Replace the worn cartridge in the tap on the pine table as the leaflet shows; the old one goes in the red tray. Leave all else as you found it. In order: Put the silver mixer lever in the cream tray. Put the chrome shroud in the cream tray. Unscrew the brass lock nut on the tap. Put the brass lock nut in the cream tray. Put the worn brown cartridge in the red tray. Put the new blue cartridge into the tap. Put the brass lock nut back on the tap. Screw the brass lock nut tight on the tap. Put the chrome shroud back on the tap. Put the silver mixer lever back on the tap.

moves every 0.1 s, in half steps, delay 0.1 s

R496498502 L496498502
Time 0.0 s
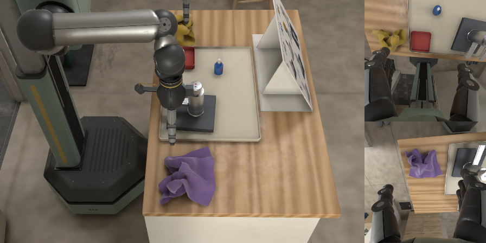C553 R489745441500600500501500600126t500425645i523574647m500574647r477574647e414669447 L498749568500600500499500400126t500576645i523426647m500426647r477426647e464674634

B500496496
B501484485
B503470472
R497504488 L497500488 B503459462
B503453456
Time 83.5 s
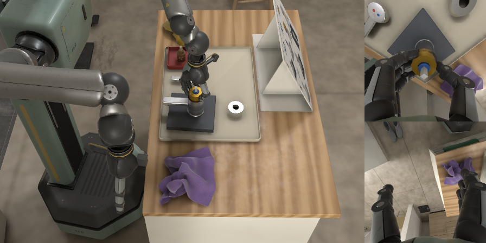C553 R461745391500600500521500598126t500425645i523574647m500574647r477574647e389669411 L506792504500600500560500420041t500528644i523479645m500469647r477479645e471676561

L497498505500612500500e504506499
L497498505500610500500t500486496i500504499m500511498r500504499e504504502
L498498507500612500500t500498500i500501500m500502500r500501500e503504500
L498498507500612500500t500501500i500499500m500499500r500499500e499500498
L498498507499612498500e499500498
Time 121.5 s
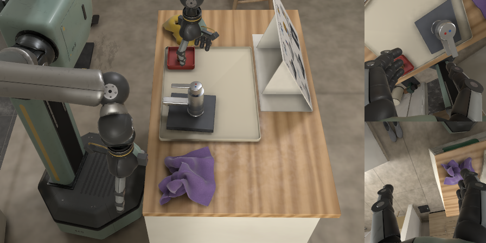C553 R461745391500600500521500598126t500425645i523574647m500574647r477574647e389669411 L503763524501600500437500422087t500552645i523448647m500448647r477448647e477676594

L488484573
L491488555
L496490538
L498496520
L499498508
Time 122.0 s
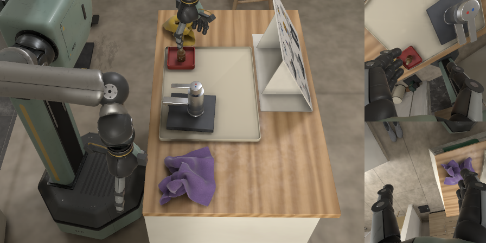C553 R461745391500600500521500598126t500425645i523574647m500574647r477574647e389669411 L501760542500600500437500422089t500554645i523447647m500447647r477447647e471672609

hold
hold
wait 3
L498498501
hold
hold
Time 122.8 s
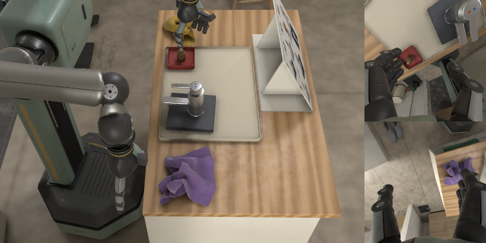C553 R461745391500600500521500598126t500425645i523574647m500574647r477574647e389669411 L501760542500600500437500422089t500554645i523447647m500447647r477447647e470671609

hold
hold
hold
hold
hold
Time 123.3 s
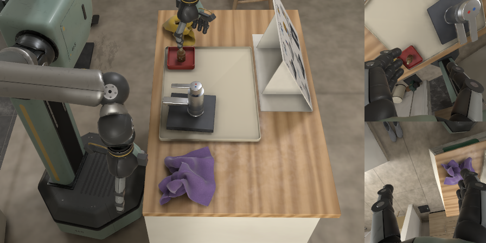C553 R461745391500600500521500598126t500425645i523574647m500574647r477574647e389669411 L501760542500600500437500422089t500554645i523447647m500447647r477447647e470671609

hold
hold
hold
hold
hold
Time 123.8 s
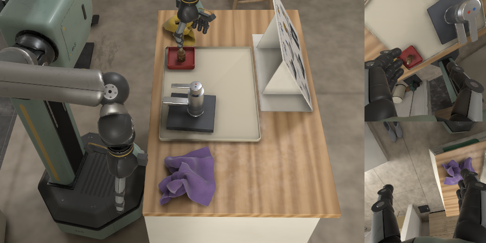C553 R461745391500600500521500598126t500425645i523574647m500574647r477574647e389669411 L501760542500600500437500422089t500554645i523447647m500447647r477447647e470671609

done
